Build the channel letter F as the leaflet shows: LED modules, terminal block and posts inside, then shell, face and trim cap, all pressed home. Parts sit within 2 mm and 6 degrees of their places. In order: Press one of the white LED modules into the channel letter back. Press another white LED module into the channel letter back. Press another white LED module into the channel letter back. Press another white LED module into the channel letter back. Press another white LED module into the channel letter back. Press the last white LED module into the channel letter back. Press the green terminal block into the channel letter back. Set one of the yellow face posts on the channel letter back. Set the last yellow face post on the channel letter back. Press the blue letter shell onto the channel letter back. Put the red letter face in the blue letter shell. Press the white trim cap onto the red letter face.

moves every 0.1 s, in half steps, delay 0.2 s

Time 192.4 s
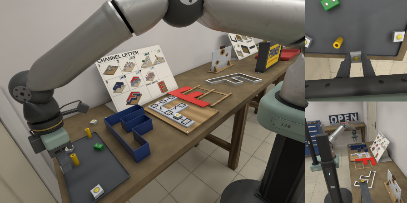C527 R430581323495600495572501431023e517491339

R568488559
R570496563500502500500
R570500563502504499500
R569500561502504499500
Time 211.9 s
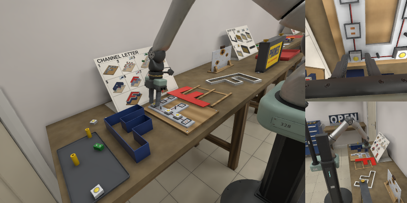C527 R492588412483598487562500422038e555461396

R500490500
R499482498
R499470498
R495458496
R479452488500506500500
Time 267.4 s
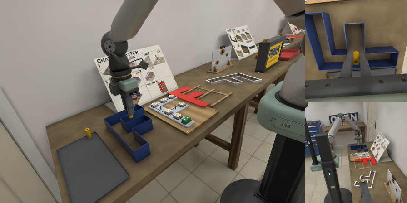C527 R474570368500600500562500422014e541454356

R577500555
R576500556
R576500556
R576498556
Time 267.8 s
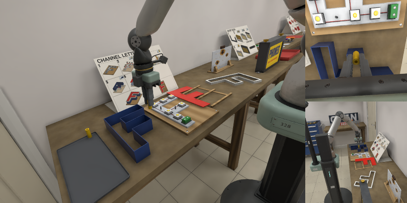C527 R492570380500600500563500422014e551447361

R576500553
R571508550
R560518545
R541530532
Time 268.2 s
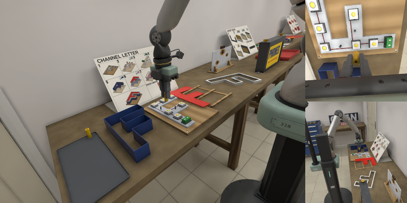C527 R509570393500600500563500422014e560442367

R522540516
R506536505
R503526500
R502512499
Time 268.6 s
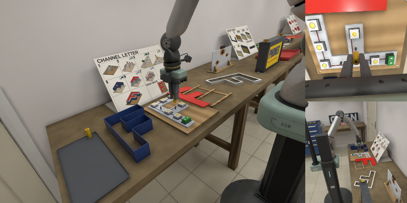C527 R516576399501600500563500422014e561443372

hold
hold
R498500501498500501500
R498504501
R500506503500502503500
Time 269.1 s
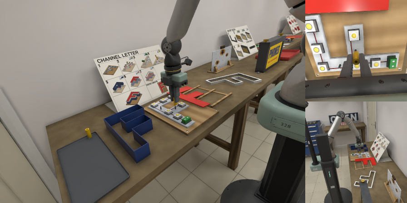C527 R516580399501600500562500422014e559445373

R498506501
R500504500500500500500
R499504498
R500506500
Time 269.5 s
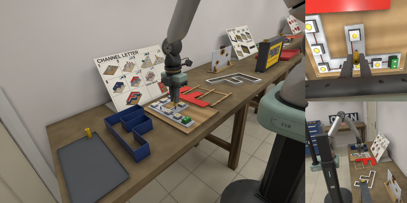C527 R516581399499600499562500421014e558446374

R500506500
R500506500
R500508500
R500508500
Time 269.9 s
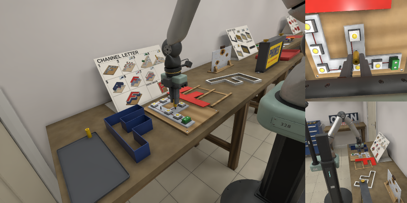C527 R516582399499600499562500421014e558446375

R500508500
R500508500
R500508500
R500506500
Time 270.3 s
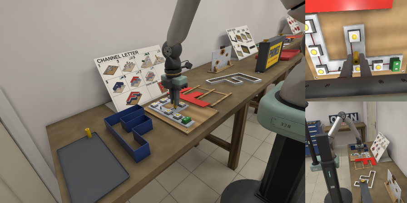C527 R516584399499600499562500421014e557447375

R500504500
R500504500
R500504500
R500504500
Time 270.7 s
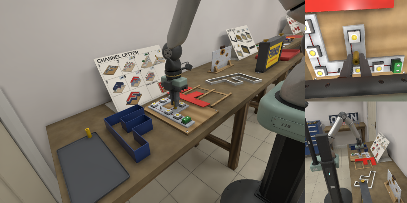C527 R516585399499600499562500421014e556448376

R500504500
R500506500
R500508500
hold
R500510500
R500512500
R500500500
hold
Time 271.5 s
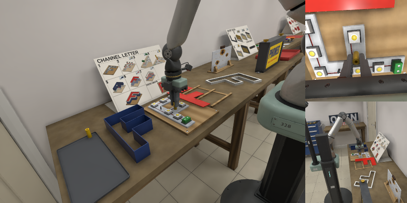C527 R516585399500600500562500421014e555448376

hold
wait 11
R500498500
hold
hold
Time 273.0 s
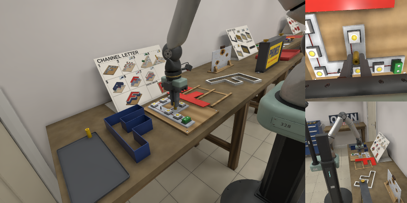C527 R516585399499600499562500421014e555448376

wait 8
R500502500500498500500
R500504500
R500504500
R500506500
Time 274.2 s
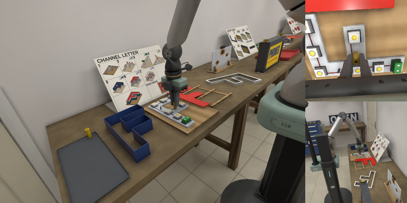C527 R516585399499600499562500422014e556448376

R500508500
R500510500
hold
R500512500
R500514500
R500516500
R500518500
hold
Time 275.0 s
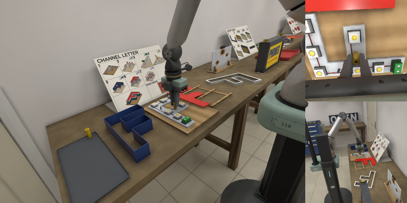C527 R516586399499600500563500422014e555448376

R502518499
hold
R502518499
R502520499
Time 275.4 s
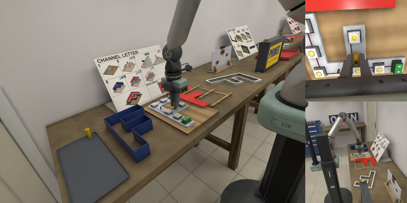C527 R516586399499600500562500422014e555449376

R500520500
R500518500
R500520500
hold
hold
